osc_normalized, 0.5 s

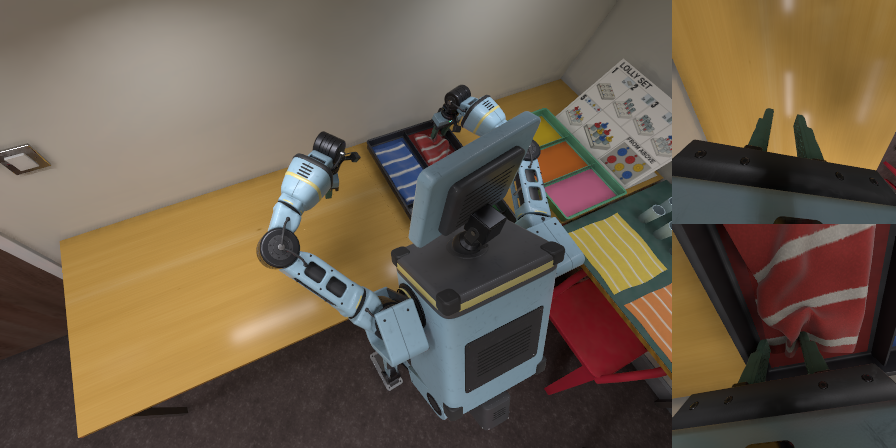R 692 -362 846, 7 0 -100, 0 100 0, 41. L 522 224 1001, 0 0 -100, -97 26 0, 30. Base. Camera -35 487 1943, 41 -22 -89, -41 -91 4

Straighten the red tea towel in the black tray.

[0.010, 0.033, 0.094, 0.000, 0.000, 0.000, 0.17, 0.000, 0.000, 0.000, 0.000, 0.000, 0.000, 0.46, 0.000, 0.000, 0.000]
